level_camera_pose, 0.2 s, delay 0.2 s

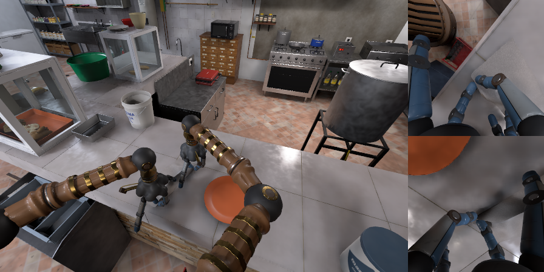R -58 748 623, 0 100 -1, -89 1 45, 3, tips 0 -9 178, 131 0 169, 1 13 177, -130 0 170. L -211 749 426, 0 100 0, -89 0 45, 2, tips 0 11 178, 131 0 169, -1 -11 177, -131 0 169. Camera 771, 0 65 76, 100 1 0
R486687406500600499411501545003t500500500i500500500m500500500r500500500 L447687356500600500411500545002t500500500i500500500m500500500r500500500

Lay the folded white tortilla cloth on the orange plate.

R486687406500600499411501545025t500487501i515500489m498509501r484500487 L447687356500600500411500545025t500512501i513500490m501489502r485500488
